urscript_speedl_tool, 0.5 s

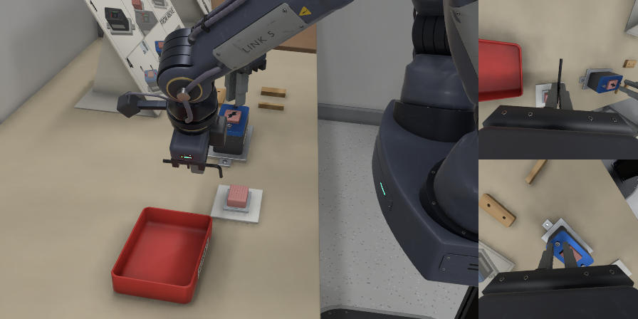R 18 437 903, 0 100 0, 68 0 -74, 18. L -40 433 649, 4 91 42, 11 -42 90, 4. Base. Camera 521, 3 54 84, 100 -6 0

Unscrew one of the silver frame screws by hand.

speedl(in_tool([0.001, -0.001, 0.017, 0.00, 0.00, 0.70]), a=5) # right
rq_move(220) # right
speedl(in_tool([0.000, 0.000, 0.000, 0.00, 0.00, 0.00]), a=5) # left
rq_move(255) # left
set_base([0.000, 0.000, 0.000])
